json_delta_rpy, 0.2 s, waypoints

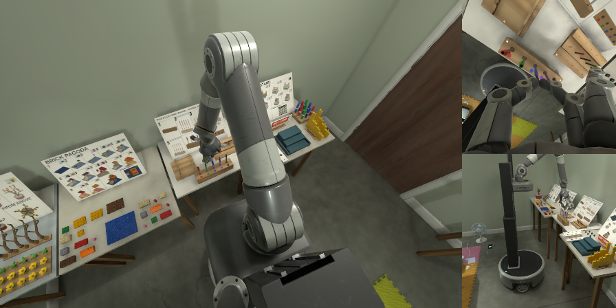R 532 60 980, 10 -3 -99, 66 -74 9, 0, tips 0 -13 175, 30 102 174, 0 10 178, -30 102 174. Base. Head -20 58. Camera 5 133 1839, 50 -18 -85, -34 -94 0

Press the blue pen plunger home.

{"arm": {"position": {"x": 0.1, "y": 0.1, "z": 8.9}, "thumb": {"thumb_x": 0.0, "thumb_y": 13.5, "thumb_z": -5.7}, "index": {"index_x": 0.0, "index_y": 5.9, "index_z": -4.4}, "middle": {"middle_x": 0.0, "middle_y": -20.0, "middle_z": -10.3}, "ring": {"ring_x": 0.0, "ring_y": 5.9, "ring_z": -4.4}}}
